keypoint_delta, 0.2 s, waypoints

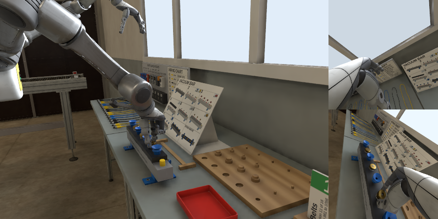R -58 320 813, 1 100 0, 39 0 92, 11, tips 15 31 134, 17 69 136, 7 47 75, -11 44 66. L -159 -91 1338, 0 100 0, -84 0 -54, 104, tips 9 10 133, 25 -112 135, 6 -113 135, -11 -113 131. Camera 415, -1 24 97, 100 5 0

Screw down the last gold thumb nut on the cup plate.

R500499499502500512498500489t501511497i502487496m500500498r500501497 L500500500
